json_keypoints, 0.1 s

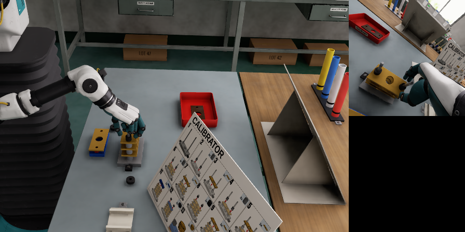R 445 -390 930, -1 2 -100, 99 -10 -1, 35, tips 15 22 124, 24 72 125, 7 72 125, -10 40 66, -22 39 59. Base. Camera 498 -1347 1683, 8 81 -58, 100 -8 3
{"arm": {"points": [446.2, -392.7, 1049.8, 417.6, -387.6, 930.1, 472.7, -393.2, 929.5], "thumb": [15.0, 21.6, 124.4], "index": [23.8, 71.7, 125.0], "middle": [6.5, 72.2, 125.2], "ring": [-9.8, 40.0, 66.1], "little": [-21.6, 39.3, 59.2]}, "base": [0.0, 0.0, 0.000]}

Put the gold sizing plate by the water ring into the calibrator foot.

{"arm": {"points": [446.1, -391.9, 1081.0, 417.6, -387.8, 961.3, 472.9, -393.5, 960.8], "thumb": [15.1, 21.5, 124.3], "index": [23.8, 71.6, 125.1], "middle": [6.5, 72.6, 125.2], "ring": [-9.7, 39.8, 66.1], "little": [-21.4, 39.3, 59.3]}}
